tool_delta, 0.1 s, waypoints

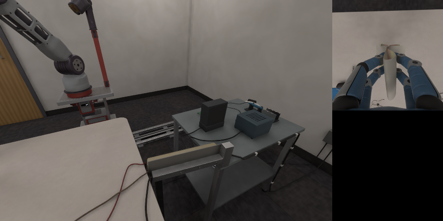R -751 287 361, 0 100 0, 91 0 41, 0, tips 18 -5 147, 18 10 147, -18 7 147, -18 -8 147. Base. Camera 1187, -1 49 87, 100 3 0

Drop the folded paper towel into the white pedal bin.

R504529500t500528482i500462476m500463474r500537474 B500500500
